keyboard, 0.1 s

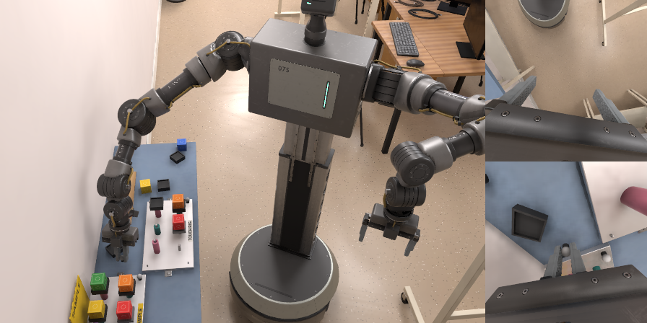R -393 1319 878, -5 96 -29, 99 1 -15, 16. L 396 988 709, 0 100 0, 93 0 -38, 110. Base. Camera 1359, 1 70 72, 100 -2 0

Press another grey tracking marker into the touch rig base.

R> d19 r7 x16
